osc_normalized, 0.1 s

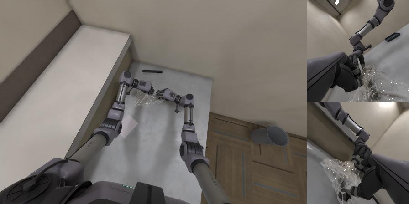R 558 35 67, 23 65 -73, 15 71 68, 35, tips 15 22 124, 23 72 125, 5 72 125, -11 40 66, -27 38 60. L 548 99 98, 3 -44 -90, -4 90 -44, 0, tips 15 -36 124, 21 -49 125, 5 -46 125, -12 -43 56, -28 -40 51. Base. Camera 215 12 810, 35 8 -93, 21 -98 0

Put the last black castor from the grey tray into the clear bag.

[-0.010, -0.100, -0.006, 0.000, 0.000, 0.000, 0.27, 0.000, 0.000, 0.000, 0.000, 0.000, 0.000, 0.000, 0.000, 0.000, 0.000, 0.000, 0.000, 0.000, 0.000, 0.000, 0.000, 0.000, 0.000, 0.000, 0.000, 0.000, 1.00, 0.000, 0.000, 0.000, 0.000, 0.000, 0.000, 0.000, 0.000, 0.000, 0.000, 0.000, 0.000, 0.000, 0.000, 0.000, 0.000, 0.000, 0.000]
